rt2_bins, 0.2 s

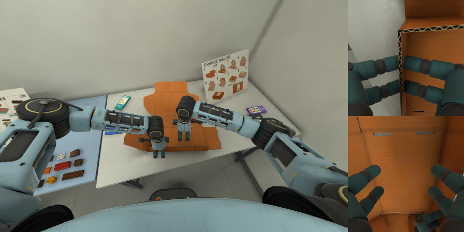R 425 -74 80, 1 0 -100, -100 6 -1, 67, tips 18 -42 127, 19 41 126, -19 43 128, -19 -43 128. L 356 51 38, -4 -1 -100, 100 -4 -4, 0, tips 19 3 105, 19 -10 106, -19 -10 105, -19 3 104. Base. Head -4 54. Camera 125 -5 651, 59 -4 -81, -7 -100 0

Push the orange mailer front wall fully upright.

0 125 120 136 132 133 78 122 128 132 128 128 122 127 128 123 127 128 133 128 128 128 128 128 128 128 255 128 128 128 128 128 128 128 128 128 128 128 128 128 128 128 128 128
